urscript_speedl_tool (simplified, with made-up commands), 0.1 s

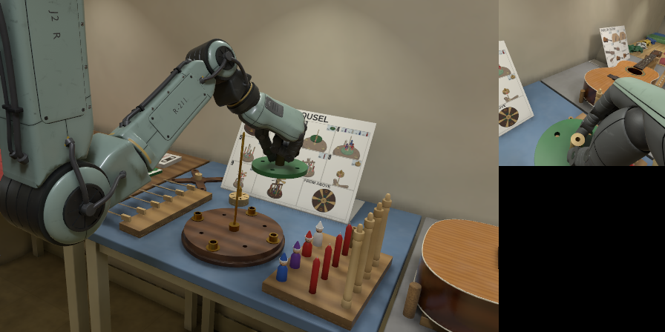R 85 271 842, 9 89 45, 99 -5 -11, 4, tips 20 41 149, 21 73 150, 8 54 76, -14 51 68. Base. Camera 527, 2 34 94, 100 -7 0

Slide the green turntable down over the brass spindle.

speedl(in_tool([0.009, -0.030, -0.031, 0.00, 0.00, 0.00]), a=5)
rq_move(255)
set_thumb([0.000, 0.000, 0.000])
set_index([0.000, 0.000, 0.000])
set_middle([0.000, 0.000, 0.000])
set_ring([0.000, 0.000, 0.000])
set_base([0.000, 0.000, 0.00])
